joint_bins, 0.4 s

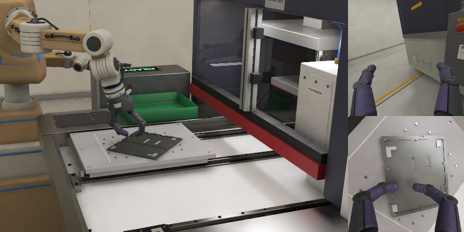R joints 49 92 -47 62 -73 14 114, 306 -698 826, 33 5 -94, 59 -79 17, 26, tips 0 -22 130, 0 21 130. L joints 6 32 3 86 -37 15 108, 525 300 807, 82 -56 -7, -57 -81 -14, 126, tips 0 75 146, 0 -74 147. Torso joints 398. Camera -52 -2065 1340, 32 90 -30, 94 -33 1

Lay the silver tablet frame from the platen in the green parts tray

155 151 59 161 172 164 126 53 128 128 128 128 128 128 129 128 127 126 128 129 127 255 128 128 128 128 128 128 129
